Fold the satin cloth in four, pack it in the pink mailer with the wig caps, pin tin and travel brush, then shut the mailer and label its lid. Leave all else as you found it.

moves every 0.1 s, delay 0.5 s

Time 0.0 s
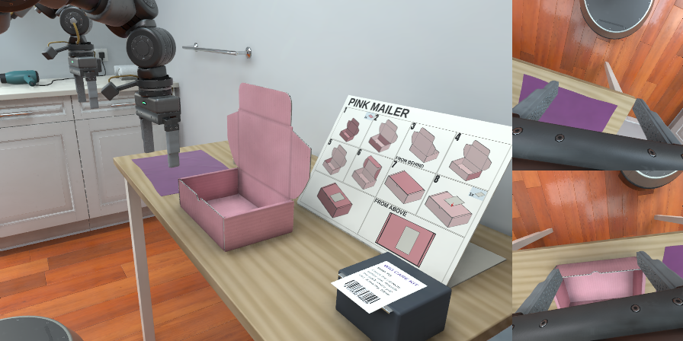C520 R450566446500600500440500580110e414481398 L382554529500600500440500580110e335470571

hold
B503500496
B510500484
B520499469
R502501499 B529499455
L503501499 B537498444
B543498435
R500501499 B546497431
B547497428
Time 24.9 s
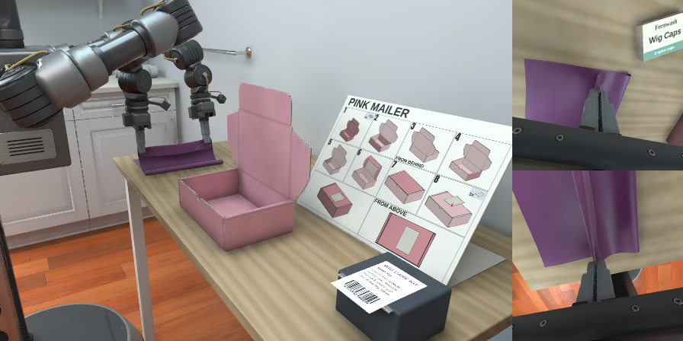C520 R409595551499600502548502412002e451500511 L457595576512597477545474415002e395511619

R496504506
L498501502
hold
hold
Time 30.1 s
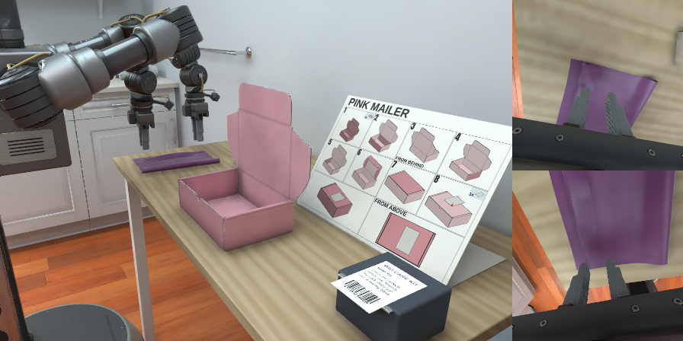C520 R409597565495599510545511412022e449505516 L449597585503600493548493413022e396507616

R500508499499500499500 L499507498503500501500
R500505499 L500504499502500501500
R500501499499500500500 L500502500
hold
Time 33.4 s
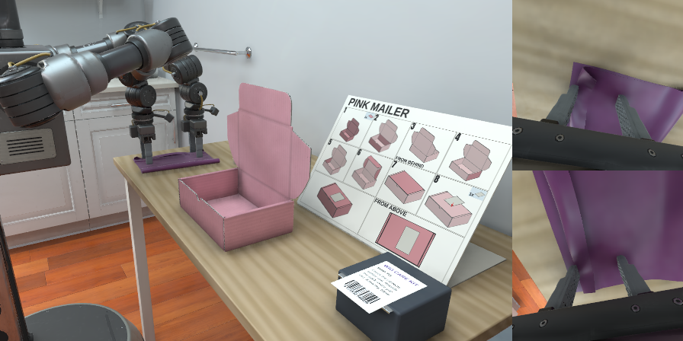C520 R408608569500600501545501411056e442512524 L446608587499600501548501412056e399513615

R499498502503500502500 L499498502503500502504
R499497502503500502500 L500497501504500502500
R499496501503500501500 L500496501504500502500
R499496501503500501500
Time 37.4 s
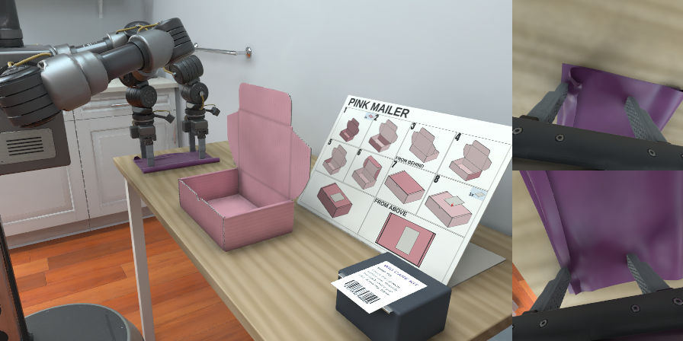C520 R409608566500600501545500411084e443512524 L447608586500600500548500412084e399513615

L499503503
hold
hold
R499495501501501501500 L500495503501499500500
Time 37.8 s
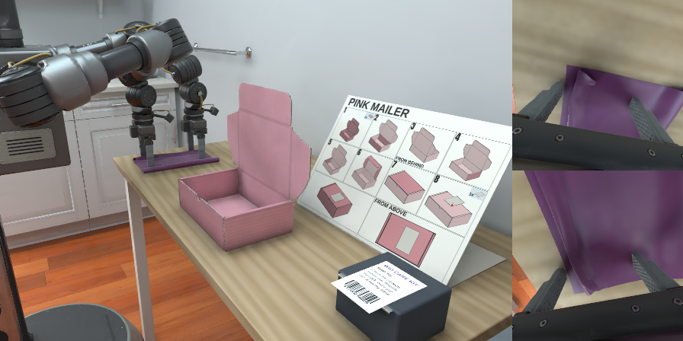C520 R408608568500600500545500411099e442512525 L446608588500600500548500412098e398513616

R499488500501502501500 L500488503501498500500
R500485499 L502484501500498500500
R500486496501503500493e501488494 L502485498500497500494
R500489495501508501500 L503488497500492500500
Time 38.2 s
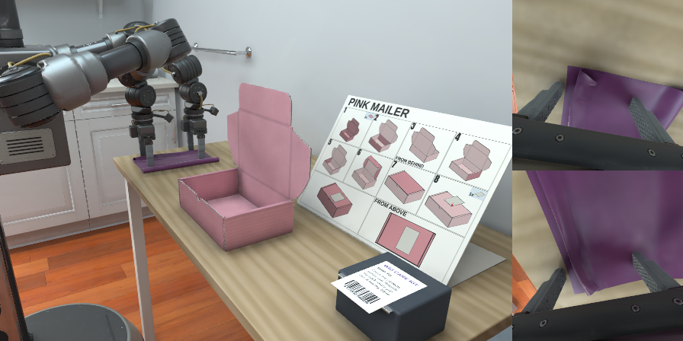C520 R408608568501600499545499411099e441512525 L446608588500600499548499412098e398513617

R501490494501514501487 L503491496499486500489
R502492492501516502500 L505493494498484500500
R502493490501516502494 L506494492498483500493
R501493488501517502500 L507494490498484500500
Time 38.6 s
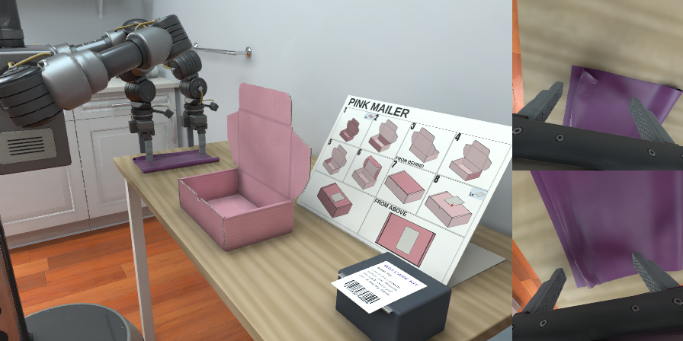C520 R408603568500600500542500409098e442508524 L447603588500600499551499414097e396510617

R502493486501517501493 L508494488498484500494
R503494486501516501500 L508495488498484500500
R504495486501516502494 L508496488498483500493
R504496486501516502500 L508496489498483499500
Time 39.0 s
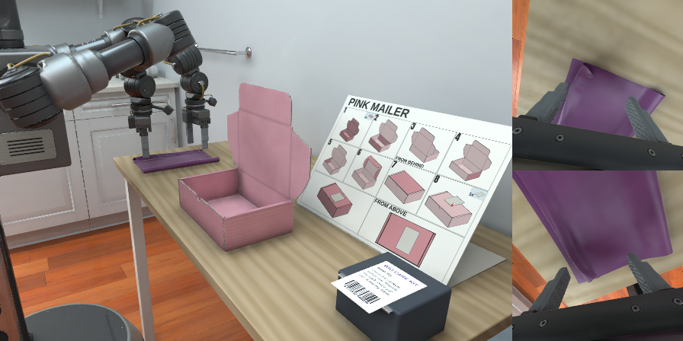C520 R408600565498600502522503403079e446507519 L449600586501600498568498427079e397510616

R504497486501516502494 L509497489498484499494e504500494
R503498487501516501500 L508498489498484500500
R503499488501517501495 L507498490498484500496
R504500490501516502500 L506499491497484500500
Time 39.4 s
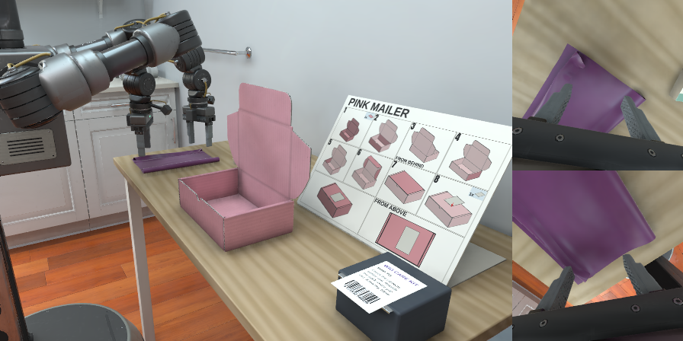C520 R409597559497600504498504400066e451507514 L452597581502600495583496445066e399511613

R505501491501515503496 L506499492497484500496
R504501492500515503500 L505501493498484501500e503501495
R503501492500516502496 L505501492498484501495e503498493
R503502492500515502500e506501491 L504502491498484501500e502500495
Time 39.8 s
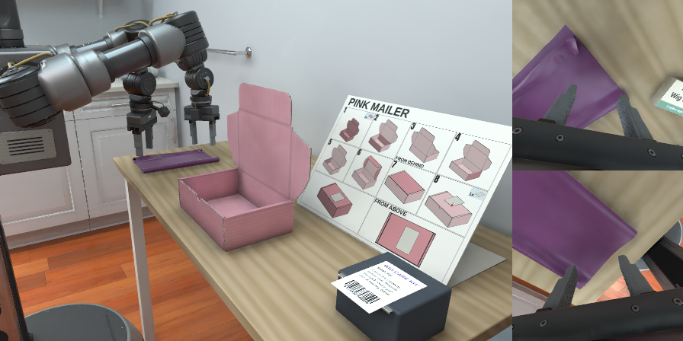C520 R411596554496600507475506403055e456507509 L455596577504600493594494466056e401512611

R503503492501515503496e507502490 L503502492497484501496
R504503493501515503500 L503503492497484501500
R505504493500515503495 L504504492498484501496
R504505493500515503500 L503505491498484501500
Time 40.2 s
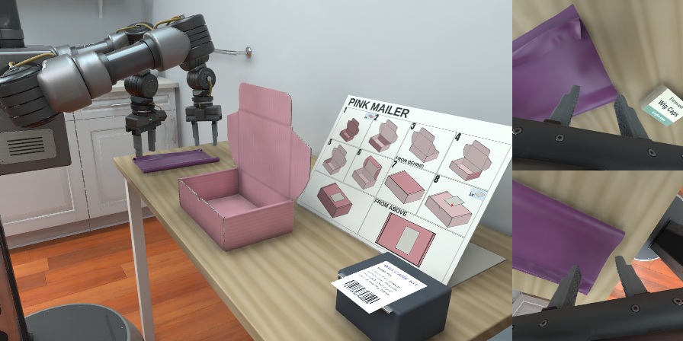C520 R413596550494599509453506412047e459509505 L458596574505599490599494489047e402512609

R504505493500515502496 L503504492497484501495
R504505494500515502500 L503505492497484501500
R504506495501515502496 L503507493497485501496
R503507494501516503500 L502508493498485501500
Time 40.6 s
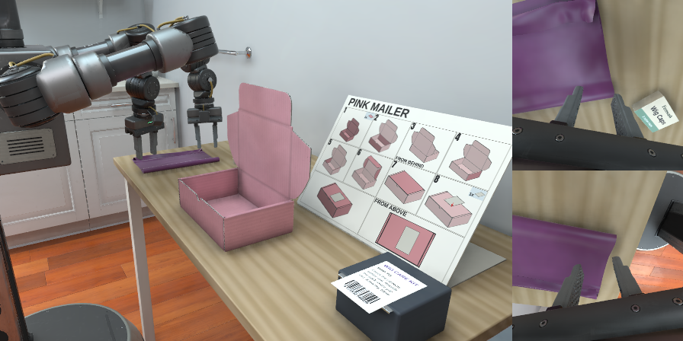C520 R414597548493599511437504422038e462510502 L459597571506599488599495510039e402514609

R503507494500515503500 L502508493498485501500
R502505496500509502500 L501505495499490501500
hold
hold
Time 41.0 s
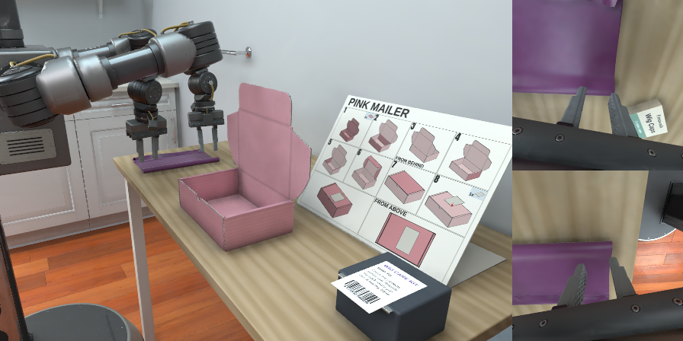C520 R416600545492599514420502440030e466514497 L460600567507599486594498535030e404519608

hold
hold
R500503501499500499500 L500503500501500500500
R500506501498500498500 L500506500502500501504
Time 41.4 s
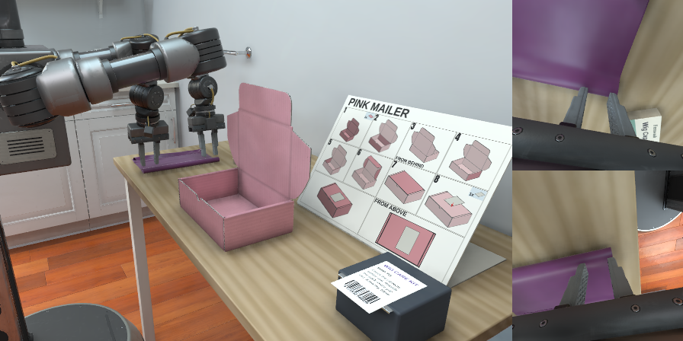C520 R417602543491598515412500452030e467516495 L461602565508599485588500548030e405522608

R500508500497500498500 L499508500502500501500
R500508500497500499500 L499508501502500501500
R500508499497500499500 L499508500503500501497
R500507499498500498505 L499508500503500502500
R501507499498500498500 L499508499503500502500e504499490
